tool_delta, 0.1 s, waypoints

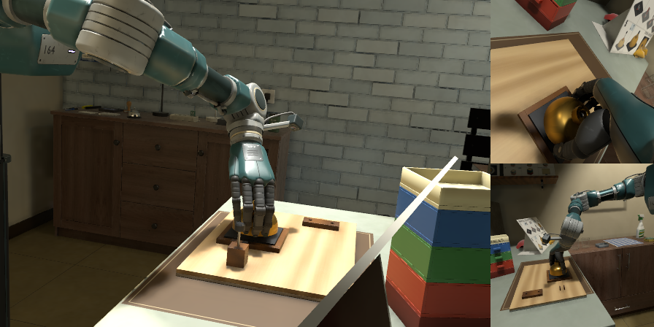R 41 275 840, 0 100 1, 22 1 -97, 75, tips 15 2 125, 21 92 125, 4 92 125, -12 87 122, -28 89 109. Base. Camera 321, 2 20 98, 100 -8 0

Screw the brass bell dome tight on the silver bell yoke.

R501500499499500528485t501506501i500496501m500498500r500500500l500501500 B500500500
